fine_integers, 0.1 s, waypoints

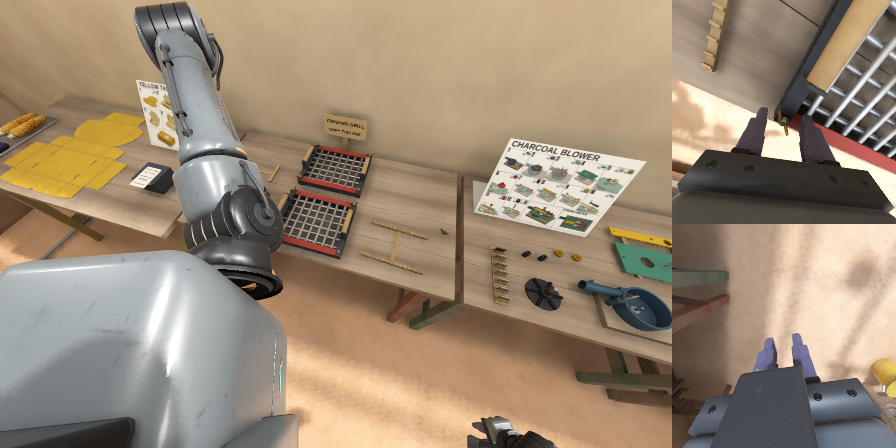R 555 -130 771, 0 0 -100, 0 -100 0, 24. L -44 511 879, 0 0 -100, 100 -9 0, 44. Base. Head 85 58. Camera 166 69 1607, 5 53 -85, 100 -9 0
55456,-13006,77077,31369,18,41,2385,-4389,51055,87863,-23170,-21203,11,4424,0,0,0,14821,10112

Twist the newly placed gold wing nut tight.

55477,-12970,77006,31406,6,-4,2385,-4448,51082,87910,-14989,-27608,5,4423,0,1,5,14699,10130
